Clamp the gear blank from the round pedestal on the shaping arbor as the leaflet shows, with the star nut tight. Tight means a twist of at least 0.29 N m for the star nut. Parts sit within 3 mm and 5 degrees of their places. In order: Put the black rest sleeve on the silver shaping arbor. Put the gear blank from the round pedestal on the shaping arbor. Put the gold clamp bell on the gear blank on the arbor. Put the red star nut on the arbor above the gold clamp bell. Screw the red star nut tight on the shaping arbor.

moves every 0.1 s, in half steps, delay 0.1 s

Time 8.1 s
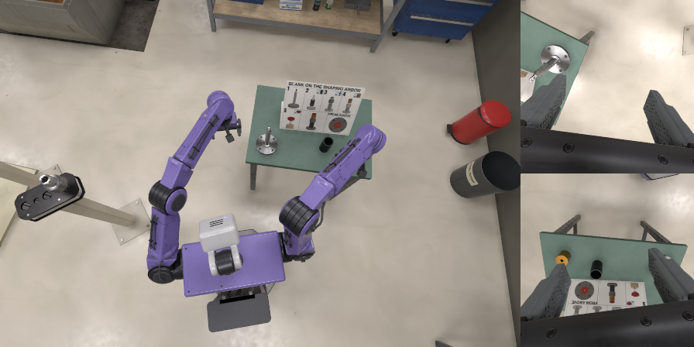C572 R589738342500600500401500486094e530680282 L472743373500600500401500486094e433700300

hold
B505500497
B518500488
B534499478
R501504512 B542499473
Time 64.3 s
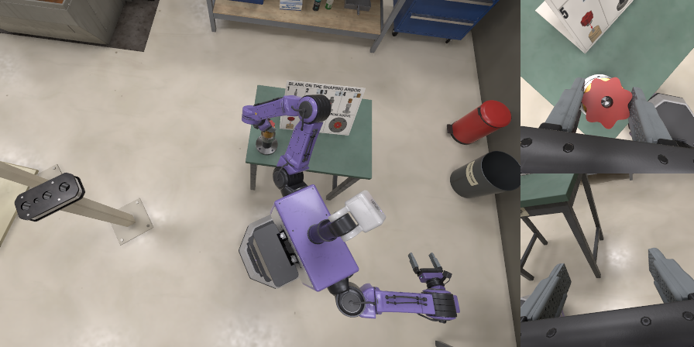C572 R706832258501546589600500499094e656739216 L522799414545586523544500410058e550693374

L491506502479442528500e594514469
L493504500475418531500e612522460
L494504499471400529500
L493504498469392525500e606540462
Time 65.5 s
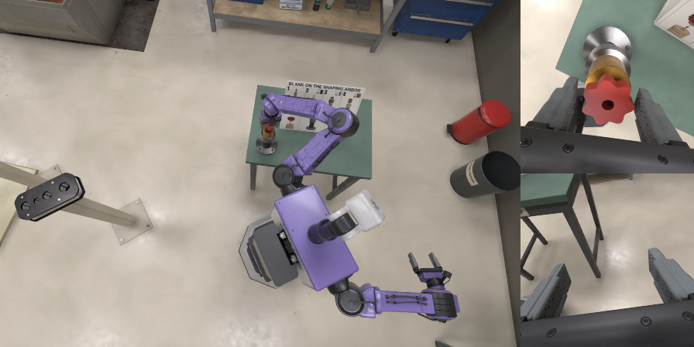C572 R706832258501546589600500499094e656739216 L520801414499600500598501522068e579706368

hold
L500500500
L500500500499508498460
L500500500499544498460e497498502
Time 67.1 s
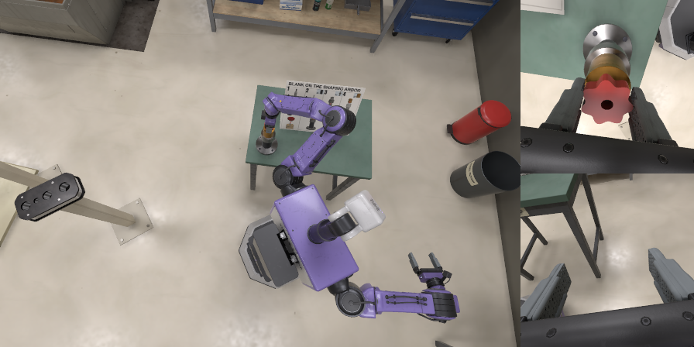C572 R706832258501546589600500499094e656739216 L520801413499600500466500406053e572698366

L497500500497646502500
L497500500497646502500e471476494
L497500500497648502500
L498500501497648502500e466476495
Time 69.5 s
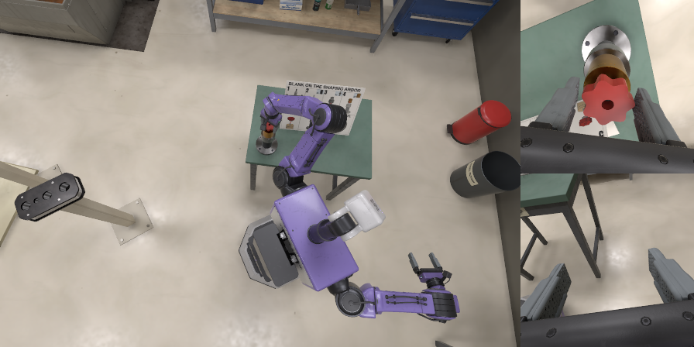C572 R706832258501546589600500499094e656739216 L520801413499600500410499544065e563692365

L500500500500350500500
L500500500500348500500e537530510
L500500500500348500500
L500500500502348499500e532530509
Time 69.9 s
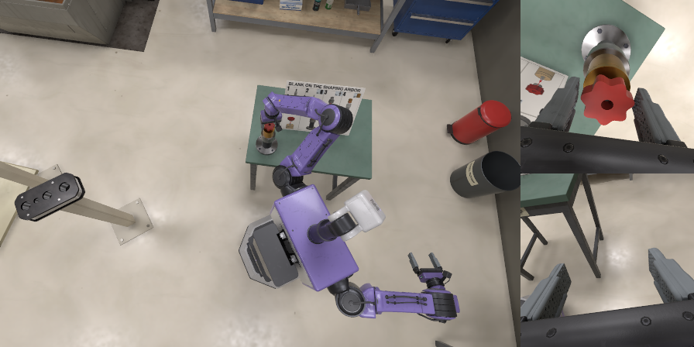C572 R706832258501546589600500499094e656739216 L520801413499600500407499463065e570697366

L500500500502350499500
L500500500502350499500e526526508
L500500500502350499500
L500500500502348499500e519522506
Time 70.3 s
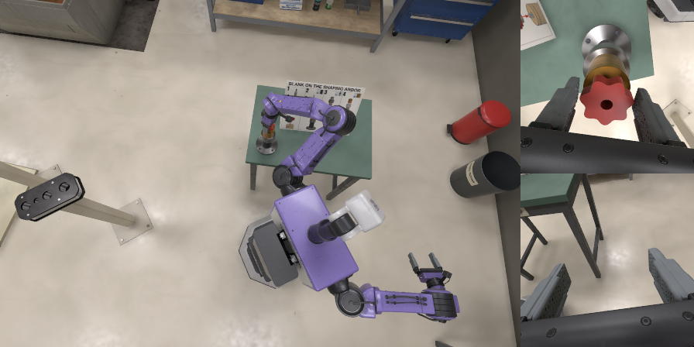C572 R706832258501546589600500499094e656739216 L520801413500600500463500407065e574701368

L500500500500348500500
L500500500500348500500e516520505
L500498500500348500500
L500500500502348499500e515516504
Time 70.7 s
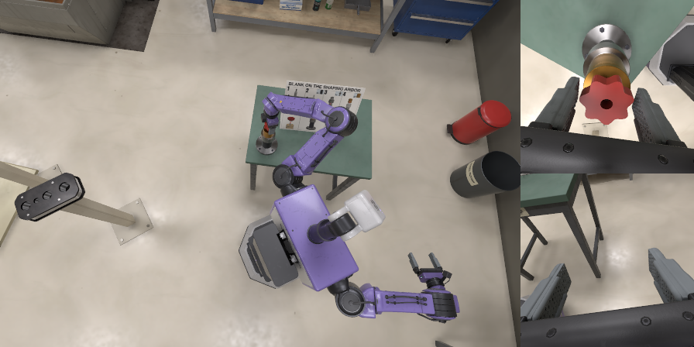C572 R706832258501546589600500499094e656739216 L520801413500600500544500410065e577704368

L500500500502348499500
L500500500502348499500e512516503
L498500501500348500500
L498500501500348500500e511514502
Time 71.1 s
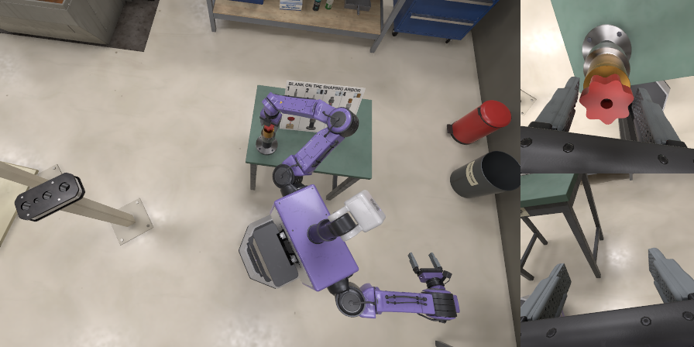C572 R706832258501546589600500499094e656739216 L520801413500600500596500472065e579706369

L500500500500356500500
L500500500500394500500
hold
hold
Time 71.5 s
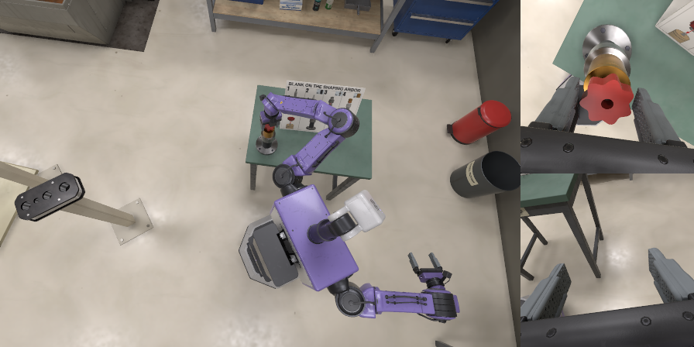C572 R706832258501546589600500499094e656739216 L520801413500600500594500535065e579707369

hold
hold
hold
L500500500500546500460e503502500
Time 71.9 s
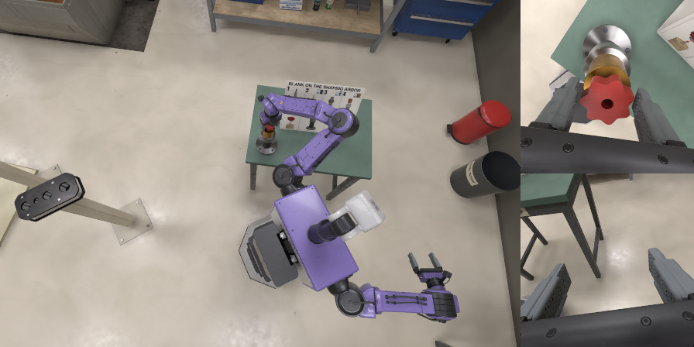C572 R706832258501546589600500499094e656739216 L520801413500600500593500537065e579707369

L500500500500590500460
L500500500500628500460e494494499
L500500500500642500490
L500500500500648500490e492490499
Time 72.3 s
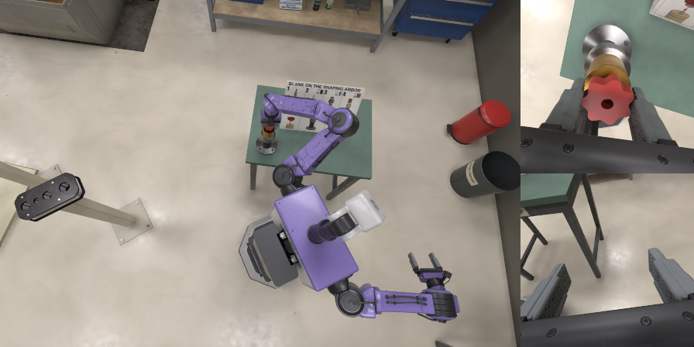C572 R706832258501546589600500499094e656739216 L520801413500600500598500483053e579706369

L500500500500650500490
L500500500500650500500e490488497
L500500500500650500500
L500500500500650500500e488488497
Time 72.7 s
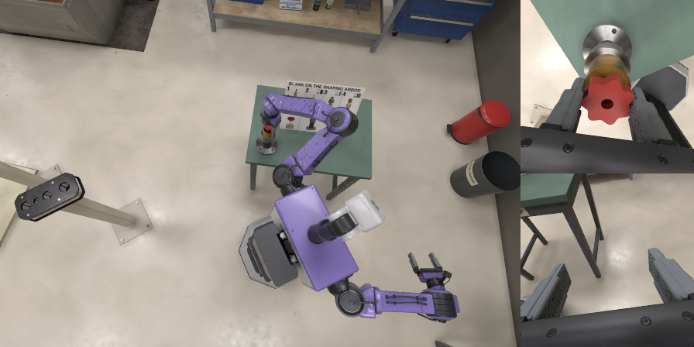C572 R706832258501546589600500499094e656739216 L520801413500600500555500416053e577704368

L500500500500650500500
L500500500500650500500e488486497
L500500500500650500500
L500500500500650500500e485482496
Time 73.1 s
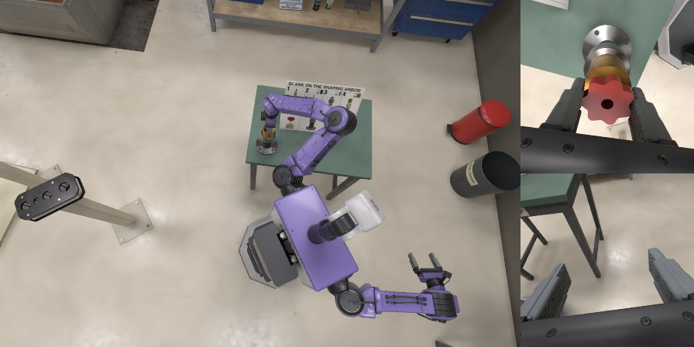C572 R706832258501546589600500499094e656739216 L520801413500600500477500403053e574702368

L500500500500650500500
L500500500500650500500e479480495
L500500500500650500500
L500500500500650500500e474476492
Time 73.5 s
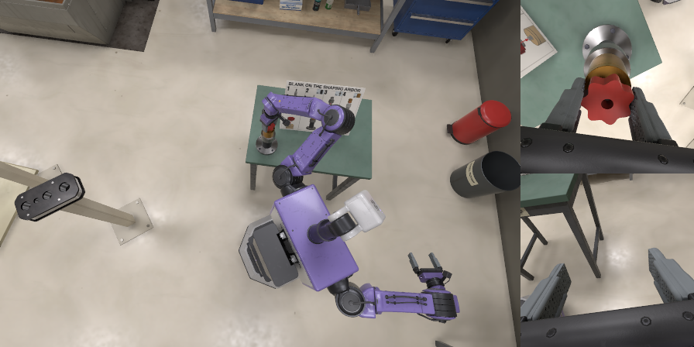C572 R706832258501546589600500499094e656739216 L520801413500600500413500450053e571698367

L499500498500650500500
L499500498500650500500e468474491
L499500498500648500500
L499500498500648500500
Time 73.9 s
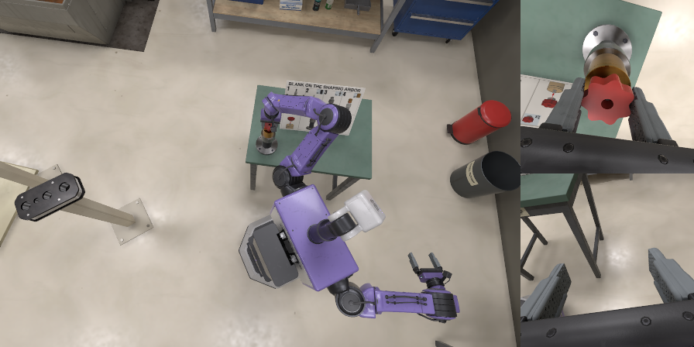C572 R706832258501546589600500499094e656739216 L520801413500600500404500529053e566694366

L499500498500650500500e457472489
L499500498500650500500
L499500498500650500500
L500500500500650500500e443472487
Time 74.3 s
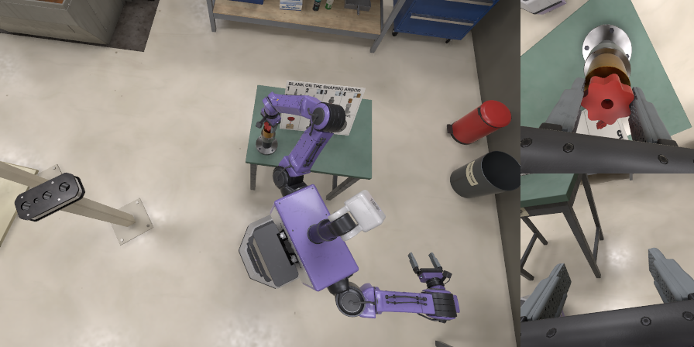C572 R706832258501546589600500499094e656739216 L520801413500600500455500589053e558690364

L500500500500642500500e450476489
L500500500500604500500e470486492
L500500500502560499500
hold
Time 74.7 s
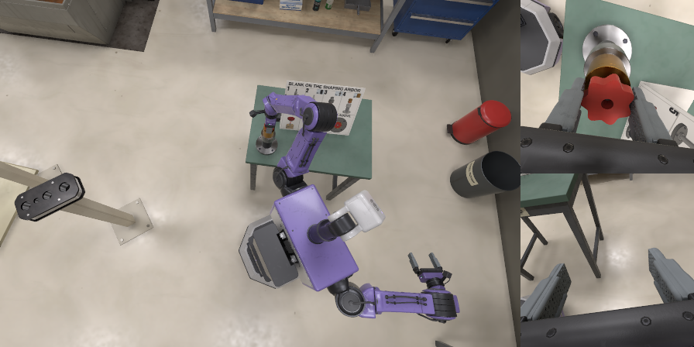C572 R706832258501546589600500499094e656739216 L520801413500600500516500599053e552687363

hold
hold
hold
L499500498502458499515
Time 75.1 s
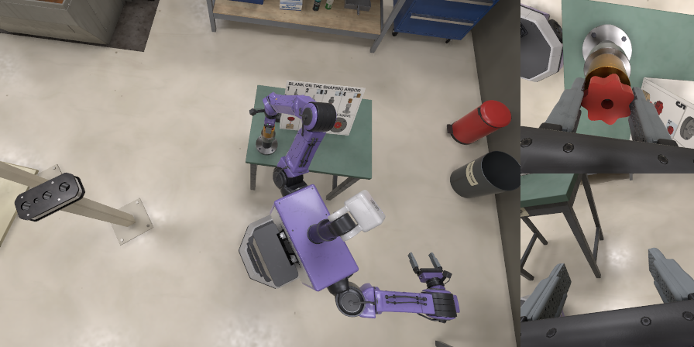C572 R706832258501546589600500499094e656739216 L520801413500600500520500598053e552687363

L499500498502414499512e540516508
L500498500500378500500
L501498502500364500500
L501500502500360500500
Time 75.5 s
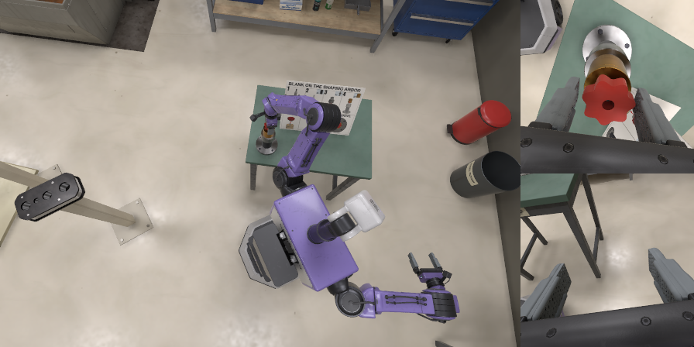C572 R706832258501546589600500499094e656739216 L520801413500600500467500595065e558690364

L500500500500360500500e550530511
L499500498502358499500
L500500500502358499500
L500500500500358500500e540530510
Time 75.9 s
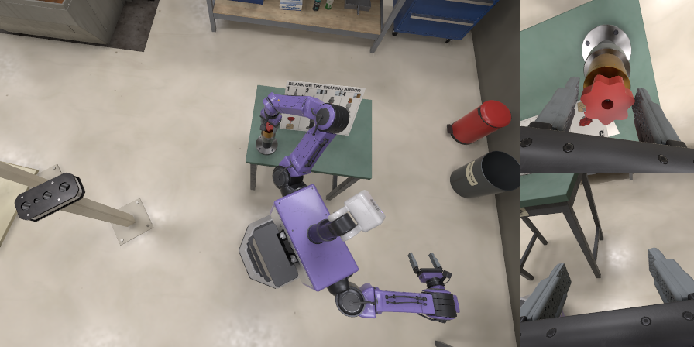C572 R706832258501546589600500499094e656739216 L520801413499600501411499545065e566694365

L500500500500358500500
L498500501500358500500e534530510
L498500501502358499500
L500500500502358499500e526524508
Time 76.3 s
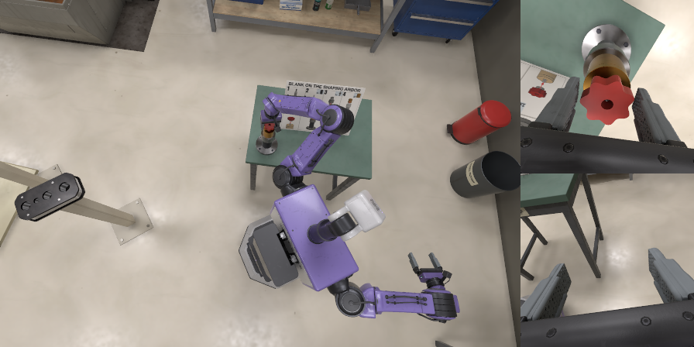C572 R706832258501546589600500499094e656739216 L520801413499600500405499470065e571698367

L500500500502358499500
L500500500500358500500e523524508
L500500500500358500500
L500500500500358500500e518520504
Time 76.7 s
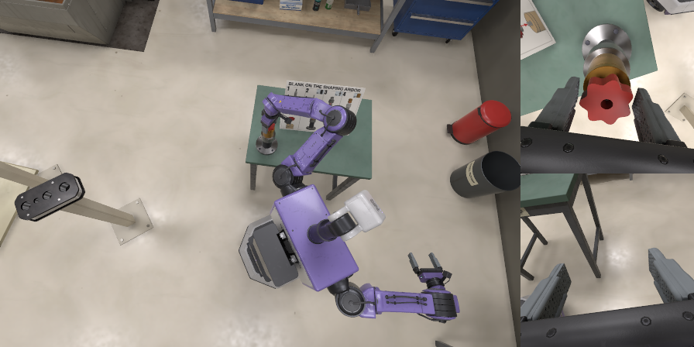C572 R706832258501546589600500499094e656739216 L520801413499600500453499412065e575702368

L500500500502358499500
L500500500502358499500e515518504
L500500500502358499500
L500500500500358500500e514516505
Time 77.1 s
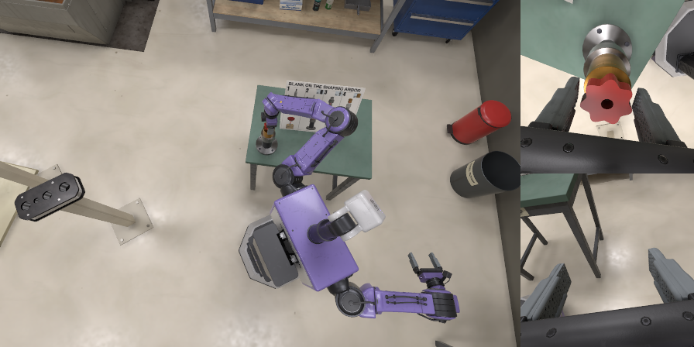C572 R706832258501546589600500499094e656739216 L520801413500600500528500404065e577704368

L500500500500358500500
L500500500500358500500e512514503
L500500500502358499500
L500500500502358499500e511514502
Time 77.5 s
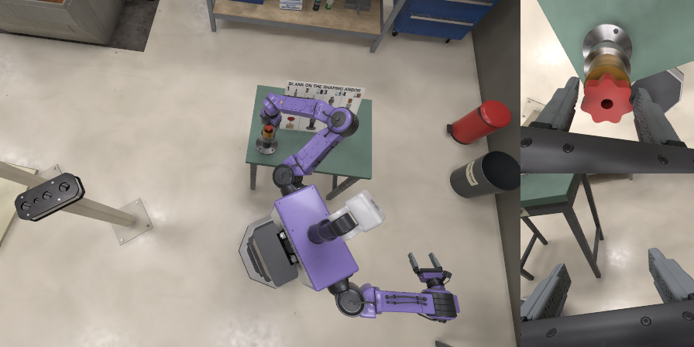C572 R706832258501546589600500499094e656739216 L520801413500600500587500451065e579706369

L500500500502366499500
L500500500500400500500
hold
hold
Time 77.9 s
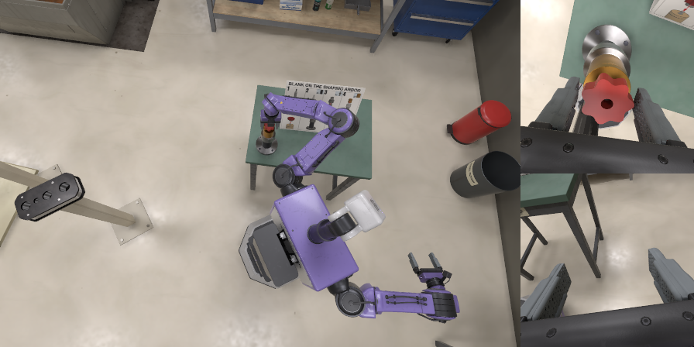C572 R706832258501546589600500499094e656739216 L520801413500600500600500509065e580707369

hold
hold
hold
L499500498500544500460e500500500
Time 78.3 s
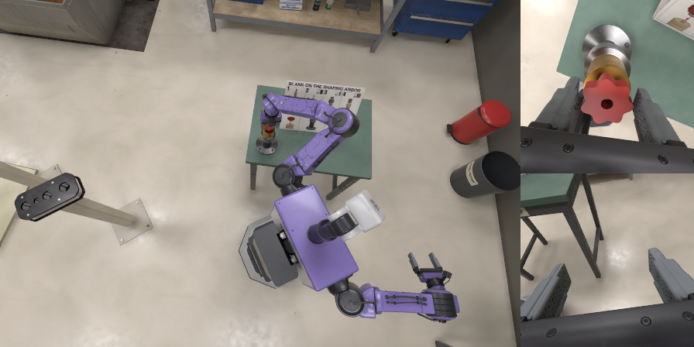C572 R706832258501546589600500499094e656739216 L520801413500600500599500512065e580707369

L499500498500588500460
L499500498500626500460e494494499
L499500498500640500490
L499500498500644500490e492492499
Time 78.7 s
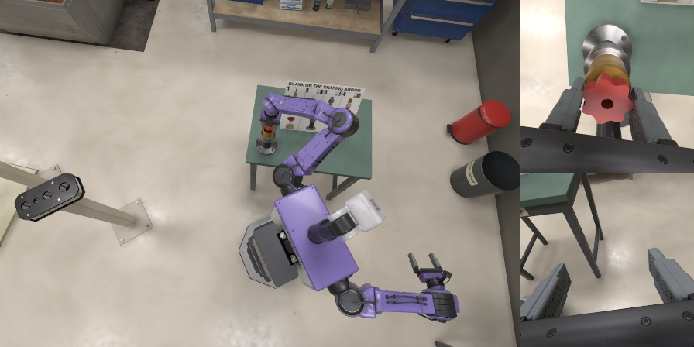C572 R706832258501546589600500499094e656739216 L520801413500600500591500459053e579706369

L499500498500646500490
L499500498500648500500e492490499
L499500498500648500500
L499500498501648502500
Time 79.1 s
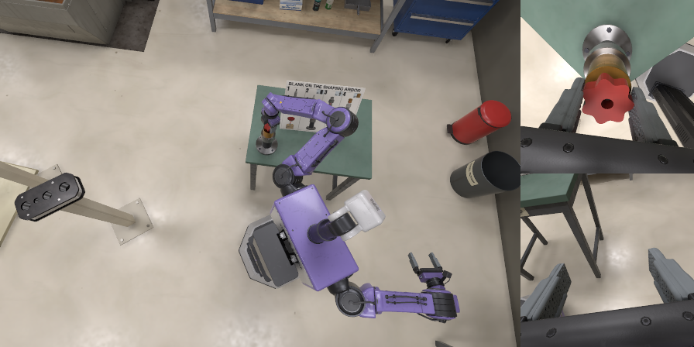C572 R706832258501546589600500499094e656739216 L520801413500600500534500406053e577705369

L499500498501646502500e488486497
L499500498501646502500
L499500498501646502500e486486495
L499500498501648502500
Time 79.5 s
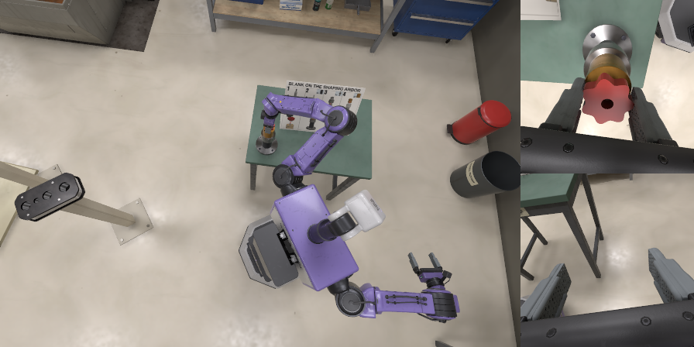C572 R706832258501546589600500499094e656739216 L520802413500600500457500410053e575702368

L499500498500648500500e481482494
L499500498500648500500
L499500498500646500500e478480494
L499500498500646500500
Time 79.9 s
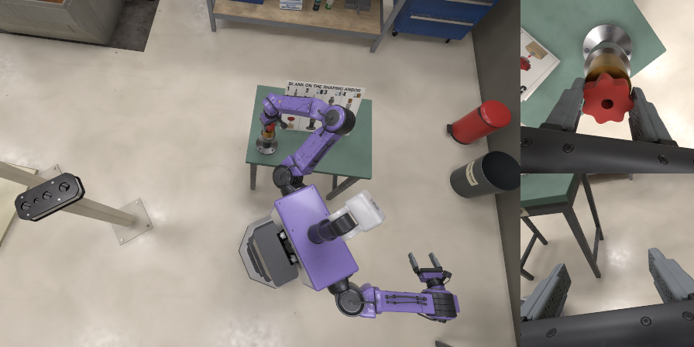C572 R706832258501546589600500499094e656739216 L520802413500600500405500469053e571699367

L499500498500646500500
L499500498500648500500e468474494
L499500498501648502500
L499500498501648502500
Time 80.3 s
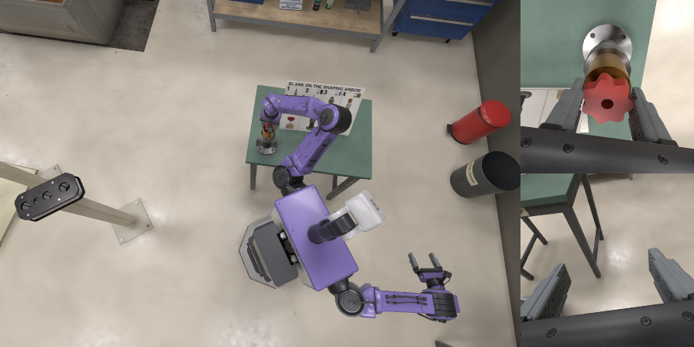C572 R706832258501546589600500499094e656739216 L520802413500600500411500546053e566695366

L499500498501646502500e458472491
L499500498501646502500
L499500498501646502500e453474490
L499500498501648502500
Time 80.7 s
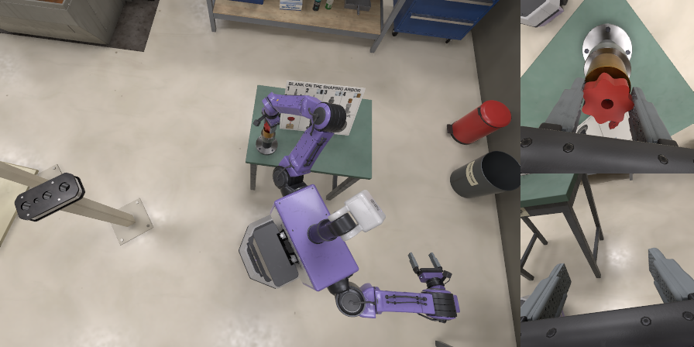C572 R706832258501546589600500499094e656739216 L520802413500600500471500596053e559690365

L499500498501648502500e445474489
L499500498500648500500
L499500498500640500500e439478488
L499500498500602500500
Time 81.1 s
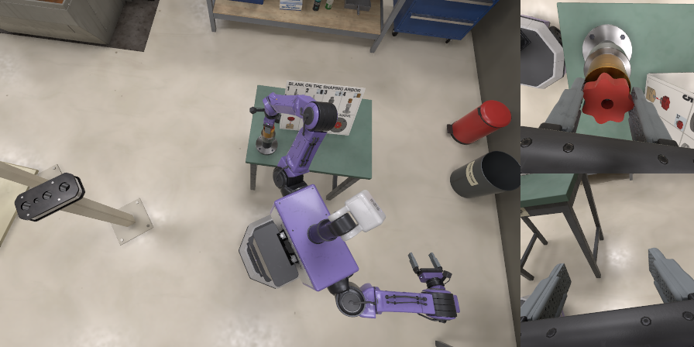C572 R706832258501546589600500499094e656739216 L520802413500600500548500587053e550686363

hold
L499500498500524500500
hold
hold
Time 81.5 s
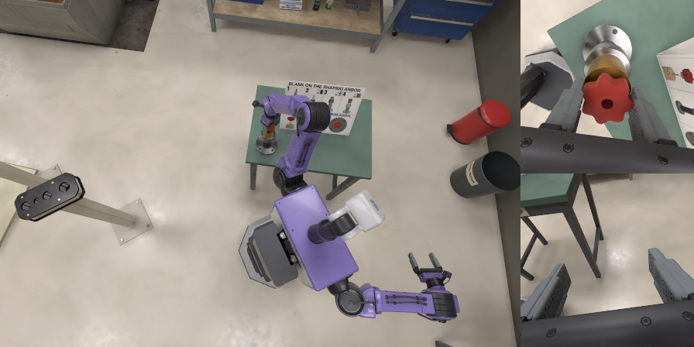C572 R706832258501546589600500499094e656739216 L520802413500600500569500572053e547685362

hold
L499500498500458500515
L499500498502414499512e540514508
L499500498502378499500
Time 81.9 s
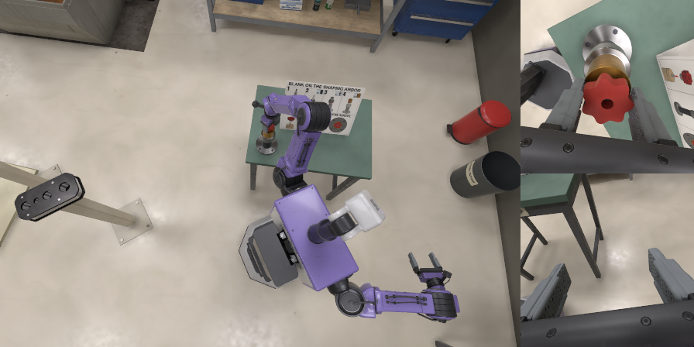C572 R706832258501546589600500499094e656739216 L520802413500600500556500583068e549686363

L501498502502364499500
L501498502500360500500e561526512
L500500503500358500500
L498500501500358500500e557530513
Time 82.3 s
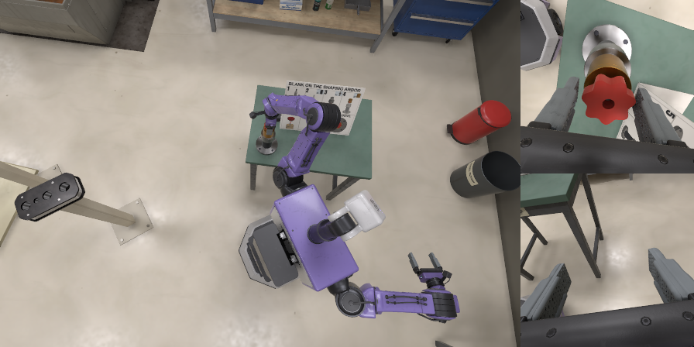C572 R706832258501546589600500499094e656739216 L520802413499600501485499599065e558689364

L498500501502358499500
L500500500502360499500e549530509
L500500500502360499500
L500500500502360499500
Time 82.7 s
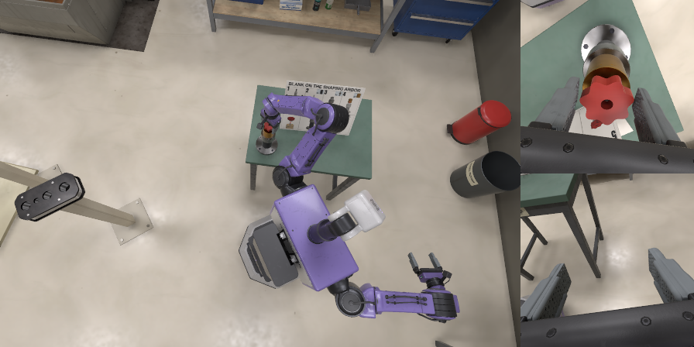C572 R706832258501546589600500499094e656739216 L520802413499600501420499560065e566694366

L500500500500358500500e536528508
L499500498500358500500
L499500498500358497500e532528509
L500500500502358499500
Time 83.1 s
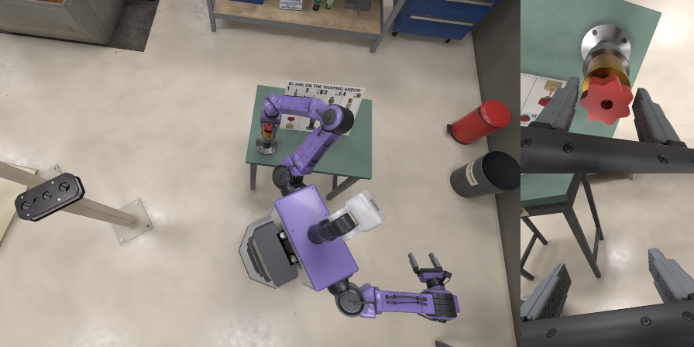C572 R706832258501546589600500499094e656739216 L520802413499600500401499487065e571698367

L500500500502358499500
L500500500500358500500e521522505
L500500500502358499500
L500500500502360499500e519522506
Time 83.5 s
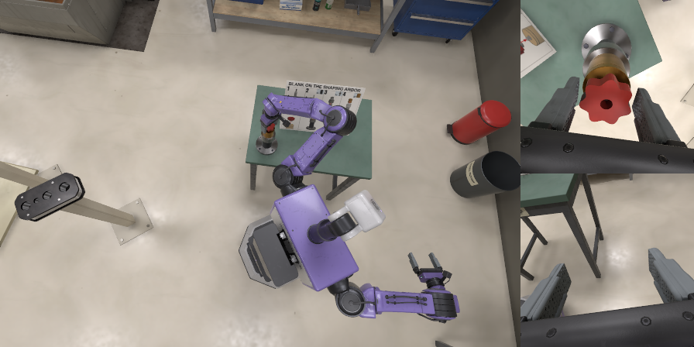C572 R706832258501546589600500499094e656739216 L520802413499600500438499421065e575702368

L500500500502360499500
L500500500500358500500e515520507
L500500500500358500500
L500500500502358499500e512516503
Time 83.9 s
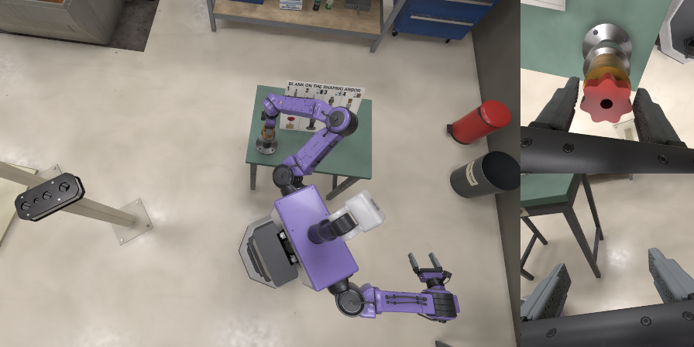C572 R706832258501546589600500499094e656739216 L520802413499600500510500401065e577704368

L500500500502358499500
L500500500502358499500e511514505
L500500500502366499500
L500500500500402500500
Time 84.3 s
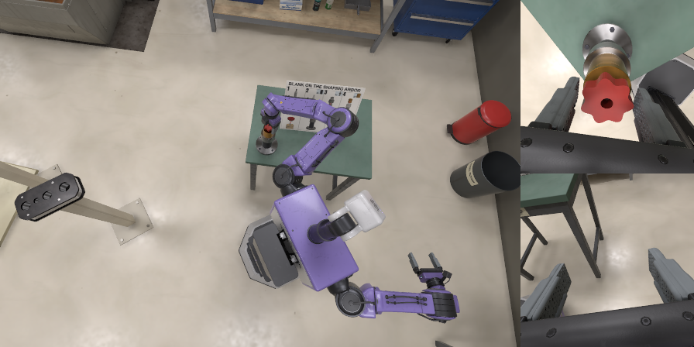C572 R706832258501546589600500499094e656739216 L520802413500600500576500436065e579706369

L500500500500444500500
L500500500500476500500
hold
hold
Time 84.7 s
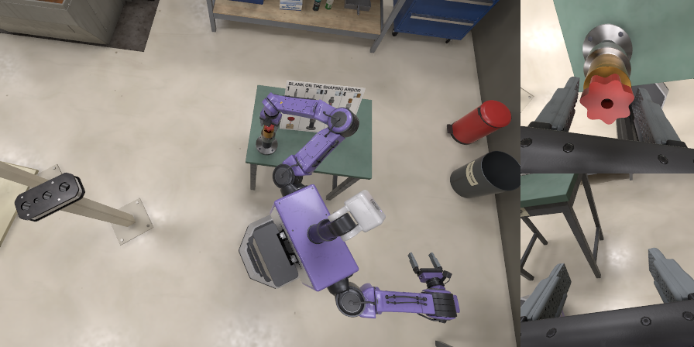C572 R706832258501546589600500499094e656739216 L520802413500600500590500456065e579707369

hold
L500500500500544500460e500502500
L500500500500588500460
L500500500500624500460e494494499
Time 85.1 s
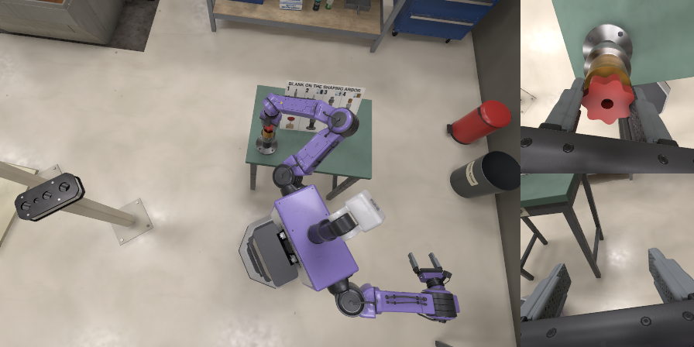C572 R706832258501546589600500499094e656739216 L520802413500600500581500442053e579706369

L500500500500638500490
L499500498500642500490e490490500
L499500498498644501490
L499500498498644501500
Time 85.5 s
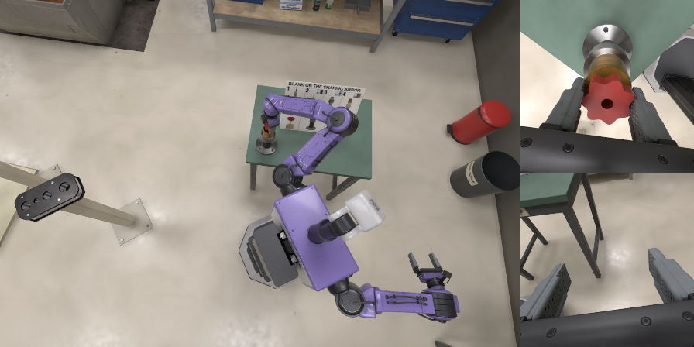C572 R706832258501546589600500499094e656739216 L520802413500600500519500402053e577705369

L499500498498644501500e488486497
L499500498498644501500
L499500498498644501500e488488497
L499500498498644501500
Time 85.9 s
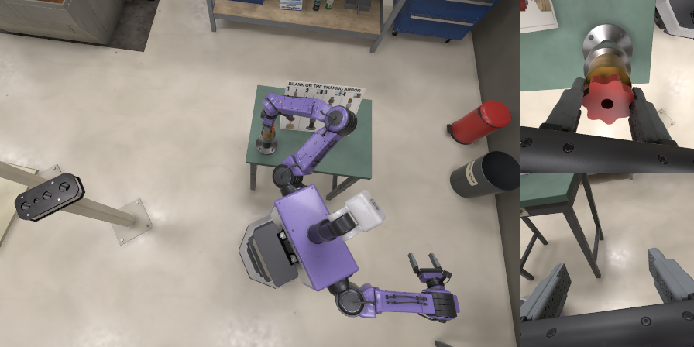C572 R706832258501546589600500499094e656739216 L520802413500600500444500417053e575702368

L499500498498644501500e484484495
L499500498498644501500
L499500498498644501500e479482495
L499500498498644501500
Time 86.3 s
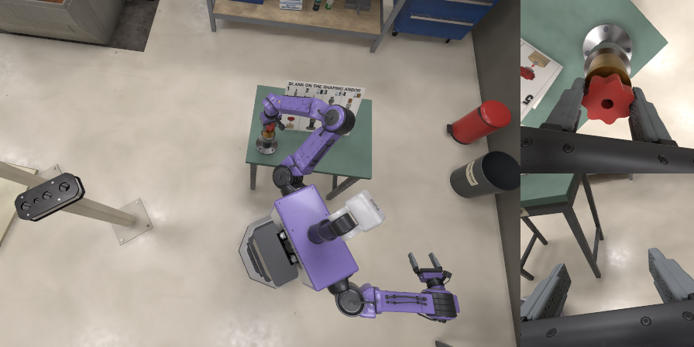C572 R706832258501546589600500499094e656739216 L520802414500600500402500481053e571699367

L499500498500644503500e476478495
L499500498500644503500
L499500498500644503500e470476492
L499500498500644503500
